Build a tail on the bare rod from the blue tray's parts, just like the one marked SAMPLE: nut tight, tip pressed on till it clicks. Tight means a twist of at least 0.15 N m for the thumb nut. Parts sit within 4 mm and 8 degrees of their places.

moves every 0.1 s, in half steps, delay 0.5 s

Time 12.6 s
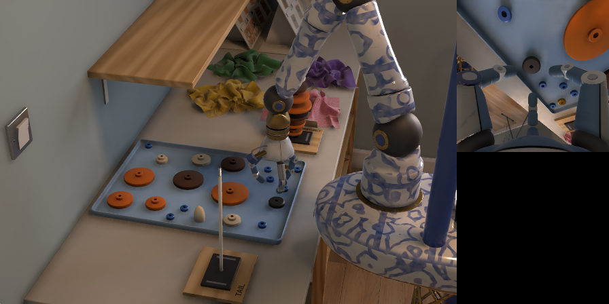C532 R525780651499600499482500598058t500463639i532518639m468518639e565644643

R503528500t500498498i504502498m496502498
R503520500t500499500i504502501m496502501
R501510498t500498500
Rt500499500
Rt500499500
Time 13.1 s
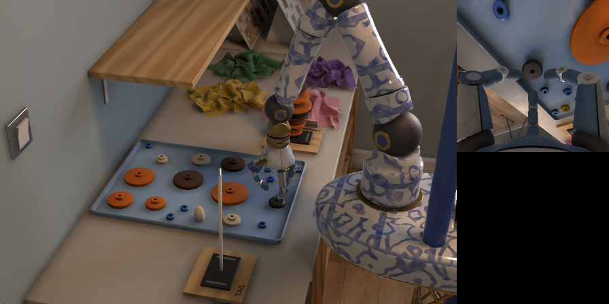C532 R526787650499600499482501598041t500469636i524514635m476514635e559648646

hold
Rt500502498i498499497m501499497
R499500502t500504498i497498499m503498499
R499502502t500502498i499499498m501499498
R499506502t500503499i496498499m504498499
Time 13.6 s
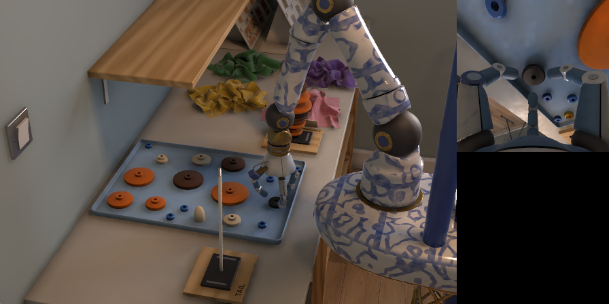C532 R526791650499600499482500598052t500466635i529517635m471517635e555650647

R499508502t500506498i491495496m509495496
R502508501t500499500i501501500m499501500
R502508501
R500508500m495503501
R500508500
R500508500
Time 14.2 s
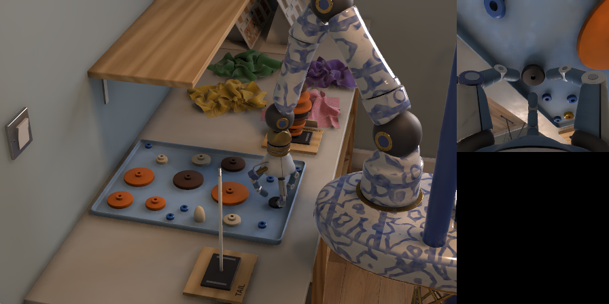C532 R526792650499600499482500598047t500469633i527516633m473516633e554651647

R500508500
R499508502
R499508502
R499508502
R500508500
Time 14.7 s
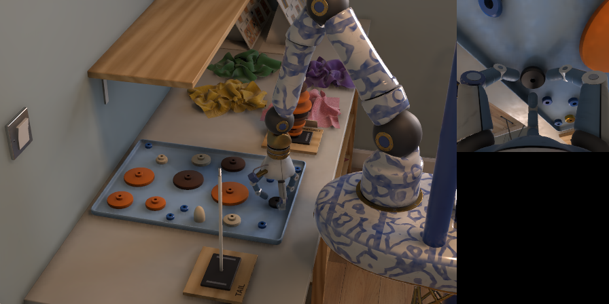C532 R526794651499600499482500598048t500468633i528516633m473516633e552652647

R500508500
hold
R500498500
hold
hold
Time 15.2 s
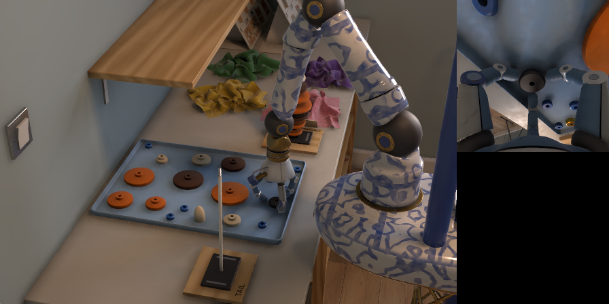C532 R526797651499600499482500598048t500468633i528516633m472516633e549654647

hold
hold
hold
R503500500t500504500i497498499m503498500
Rt500505500i496497499m504498500
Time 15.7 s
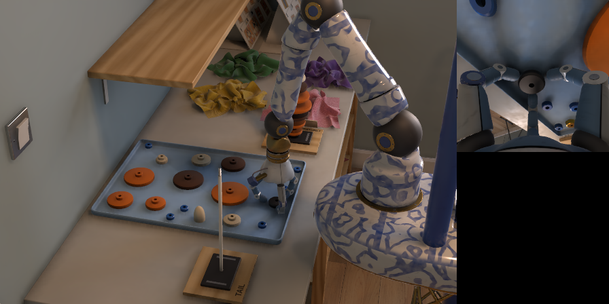C532 R526797651499600500482500598049t500468633i528517633m472516633e549654647

Rm504498500
Rt500503500i496497500m504498500
Ri499500500m501499500
Rt500505498i495498498m505497498
Rt500508496i491495495m509495495
Rt500510495i489493493m511493493
Rt500508496
hold
Rt500508496i490494495m510494495
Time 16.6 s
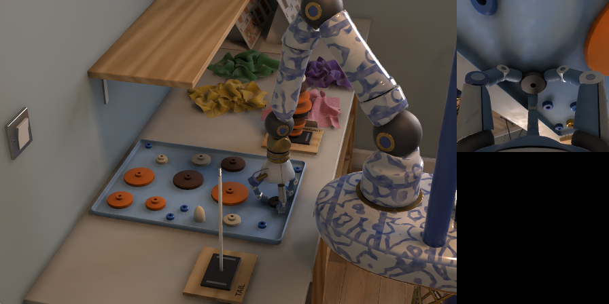C532 R526797651499600499482500598040t500472633i525514633m476514633e549654647

R503496500
R503494500
R502488501
R500482500
R498482499
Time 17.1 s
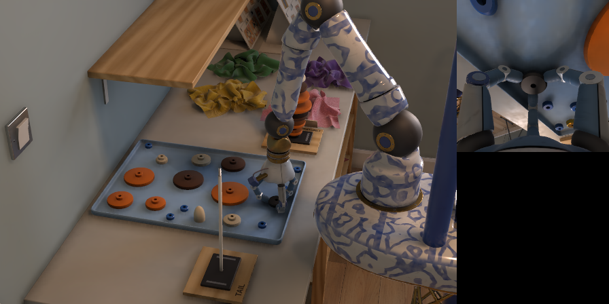C532 R526797651499600499482500598037t500474633i524514631m477513632e549654647

R500484500
R500484500
R502482501
R500484500500498500500
R500490500
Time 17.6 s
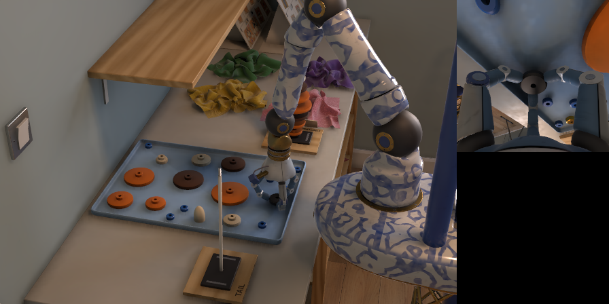C532 R526795651499600500482500598037t500474632i524514631m477514632e551652647

hold
hold
hold
R498486493
R495468482
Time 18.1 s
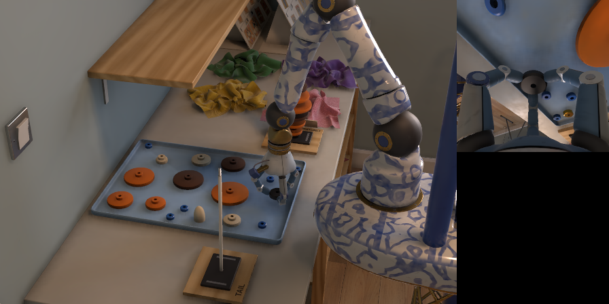C532 R526790651499600500481500598037t500474632i524514631m477514632e556649647

R488444471
R482428463
R479422457
R479424457
R480424459
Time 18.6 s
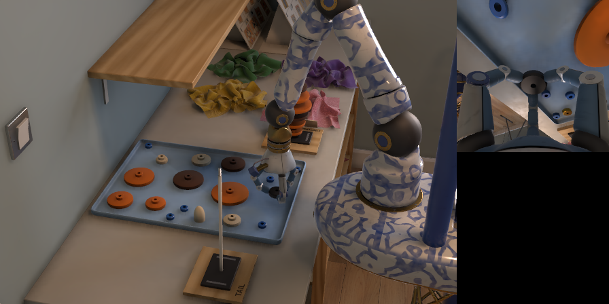C532 R526788650499600500481500598037t500474632i524514631m477514632e557649646

R482420460
R483418459
R483420459
R480422459i490495496
R480422459498502499500
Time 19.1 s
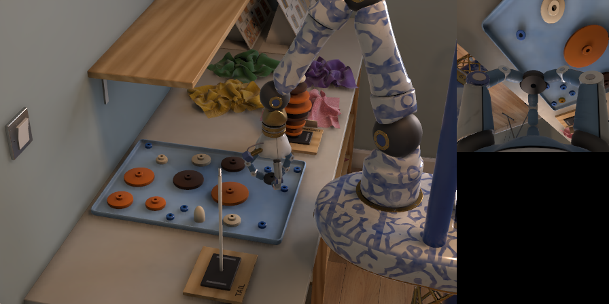C532 R521769640499600500481499598037t500474632i524514631m477514632e569639635

R479422457
R477424456
R476428455497500500500
R474430453
R473434449
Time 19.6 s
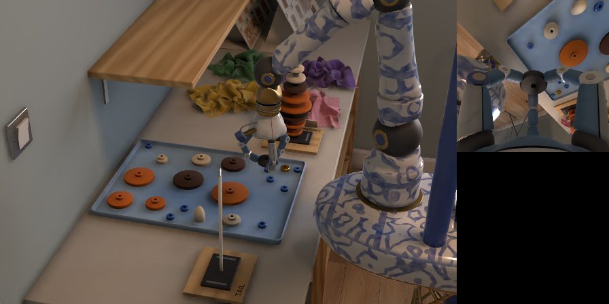C532 R517749629499600500481499598037t500474632i524514632m477514632e580634618

R471440445
R469446444
R469448441
R468450440
R468450437
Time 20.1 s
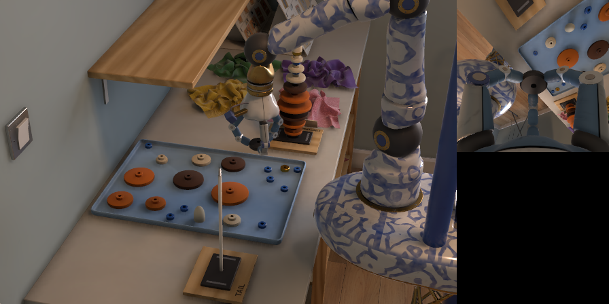C532 R511729617498600500482500598037t500474632i524514632m477514632e586633608

R468448437
R468448440e453508539
R473458449
R479470463
R489486479
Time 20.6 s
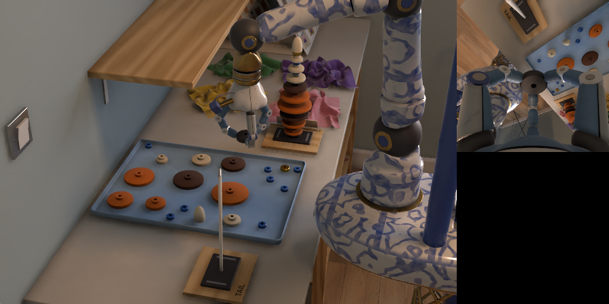C532 R502714600499600500482500598037t500474632i524514632m477514632e582633611

hold
hold
hold
R495502493
R491506486
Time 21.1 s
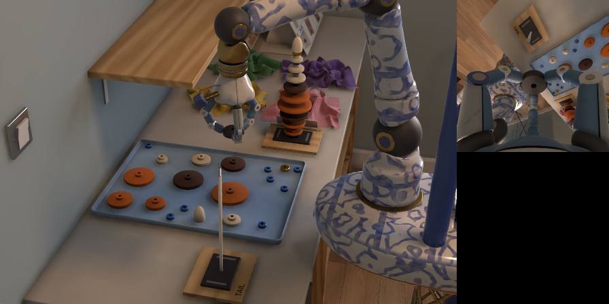C532 R497705588499600500482500598037t500474632i524514632m477514632e573635618

R486512480
R481518476
R477518472
R477516472
R482514479500500500500
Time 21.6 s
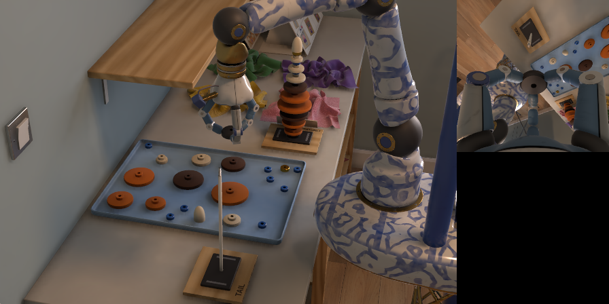C532 R495705587499600499482501598037t500474632i524514632m477514632e571636618

R489510485
R494506492
hold
hold
hold
